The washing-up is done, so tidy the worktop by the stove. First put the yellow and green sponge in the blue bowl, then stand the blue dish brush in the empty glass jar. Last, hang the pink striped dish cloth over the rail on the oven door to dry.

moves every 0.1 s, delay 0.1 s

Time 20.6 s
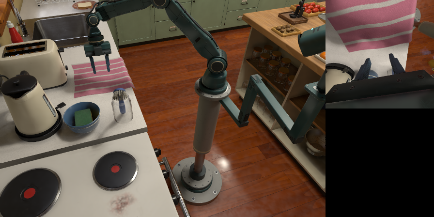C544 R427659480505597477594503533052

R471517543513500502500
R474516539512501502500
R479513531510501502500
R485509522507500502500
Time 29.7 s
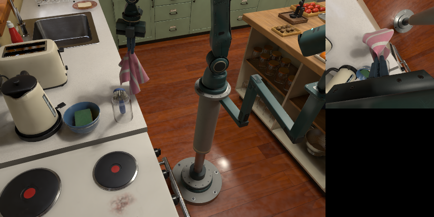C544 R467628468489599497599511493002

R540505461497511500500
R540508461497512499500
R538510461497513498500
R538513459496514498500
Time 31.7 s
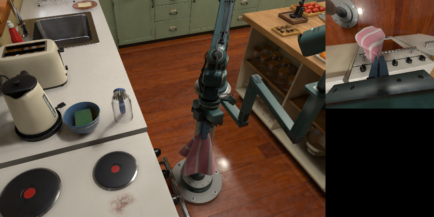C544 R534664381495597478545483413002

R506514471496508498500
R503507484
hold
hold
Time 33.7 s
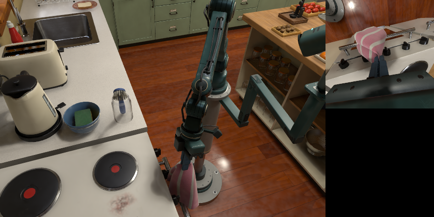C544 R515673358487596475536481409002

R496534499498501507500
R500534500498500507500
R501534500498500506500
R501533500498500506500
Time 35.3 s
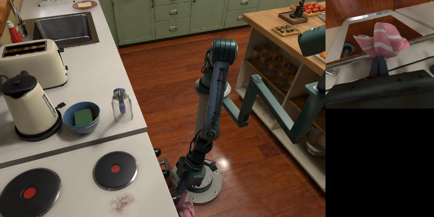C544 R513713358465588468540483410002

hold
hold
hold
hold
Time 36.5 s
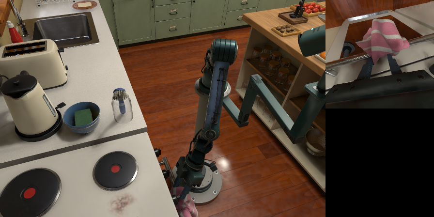C544 R513713358465588468540483410042

hold
hold
R504491503
R507482506
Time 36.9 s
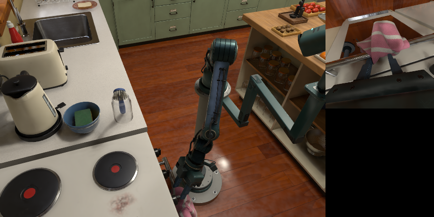C544 R513713358465588468540483410045

R511473509500500499500
R514469512499500498500
R520465514498499494500
R525465514497497491500
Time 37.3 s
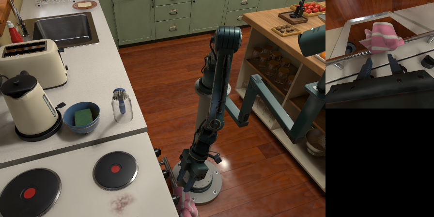C544 R517703361466588467540482410045

R526465514496497489500
R525466514496497489500
R519474511497498491500
R514482508498498493500
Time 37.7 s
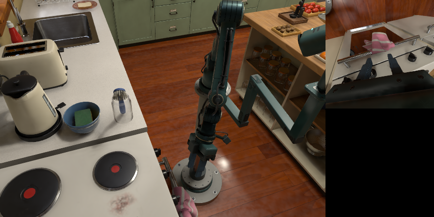C544 R528688367480590462540472413045

R507491504
hold
hold
hold
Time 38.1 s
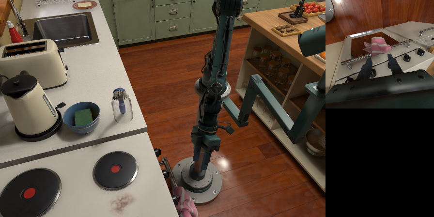C544 R531683370486590460540468414045

hold
hold
hold
hold
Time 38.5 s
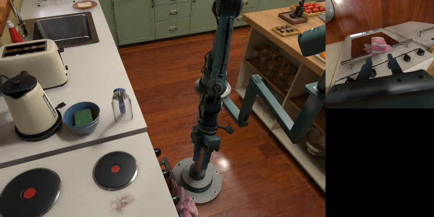C544 R531684369486590460540468414045

hold
hold
hold
hold
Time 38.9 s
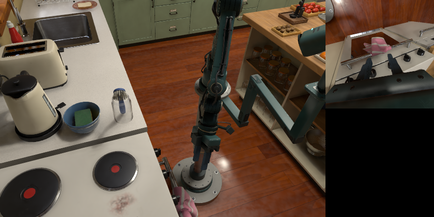C544 R531684369486590460540468414045

hold
hold
hold
hold
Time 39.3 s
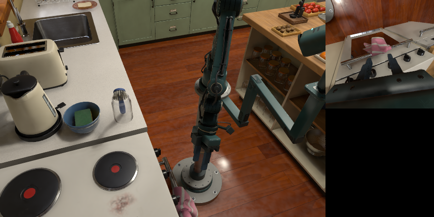C544 R531684369486590460540468414045

hold
hold
hold
hold
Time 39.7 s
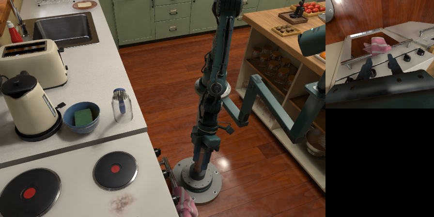C544 R531684369486590460540468414045

done
